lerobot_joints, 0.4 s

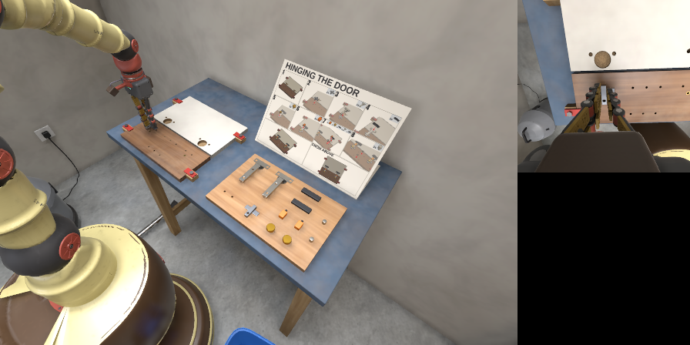R joints -34 7 23 96 0 54 33, 476 298 38, 0 0 -100, 1 -100 0, 10. Torso joints 58. Base. Camera 127 -486 642, 52 40 -76, 63 -78 2
{"j1.pos": -33.7, "j2.pos": 6.5, "j3.pos": 23.4, "j4.pos": 96.2, "j5.pos": 0.0, "j6.pos": 53.6, "j7.pos": 33.1, "grip.pos": 8, "t1.pos": 58.3, "forward.pos": 0.0, "left.pos": 0.0, "turn_left.pos": 0.0}

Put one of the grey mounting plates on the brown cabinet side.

{"j1.pos": -33.8, "j2.pos": 6.9, "j3.pos": 23.5, "j4.pos": 95.9, "j5.pos": 0.0, "j6.pos": 53.5, "j7.pos": 33.6, "grip.pos": 0, "t1.pos": 58.3, "forward.pos": 0.0, "left.pos": 0.0, "turn_left.pos": 0.0}
